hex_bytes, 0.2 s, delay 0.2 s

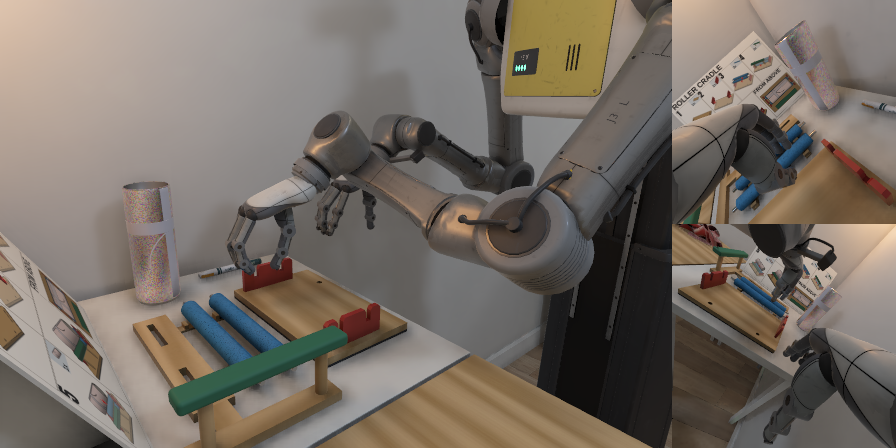R 35 270 895, -8 100 -6, -81 -10 -57, 104, tips 9 -10 133, 25 112 135, 7 113 135, -11 113 131. L -119 260 660, -10 99 -6, 90 12 43, 30, tips 15 -28 133, 25 -73 135, 6 -76 135, -11 -76 131. Base. Camera 351, 0 28 96, 100 -1 0

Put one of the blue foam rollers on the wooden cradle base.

80080080080080080000080080080080080080080080080080080080073974C8808417E4745AC7800800800800800800800800800800800800800800800
